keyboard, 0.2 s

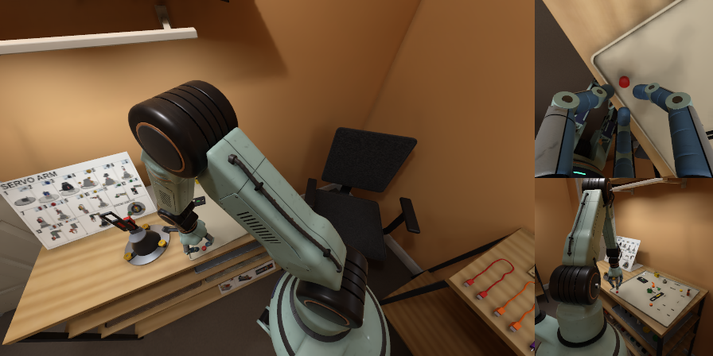R -260 692 275, 0 100 0, 53 0 85, 28, tips 0 -22 147, 19 11 147, -19 11 147. Base. Head -48 48. Camera 1553, 0 74 67, 100 0 0

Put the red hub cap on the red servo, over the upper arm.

> a1 f14
